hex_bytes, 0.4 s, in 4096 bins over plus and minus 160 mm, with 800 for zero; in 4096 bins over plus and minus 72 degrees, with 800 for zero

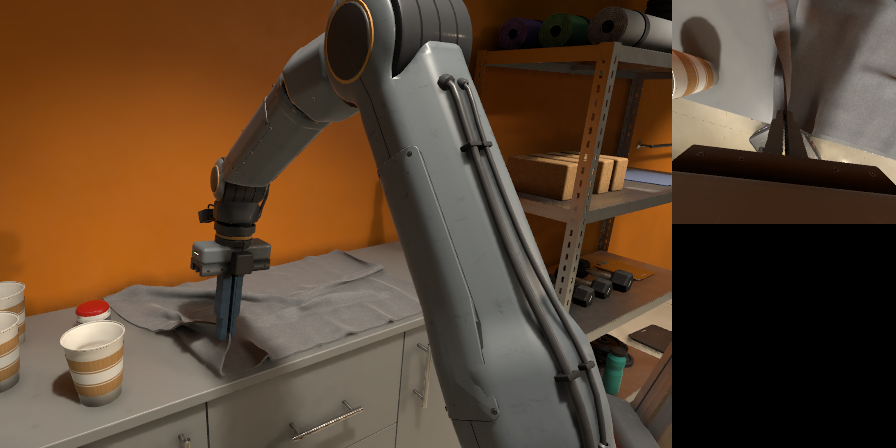R -186 420 722, -11 99 -8, 76 13 64, 5. Camera 1349, 1 28 96, 100 -3 0

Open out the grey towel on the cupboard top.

78951C86398D82285AFFF
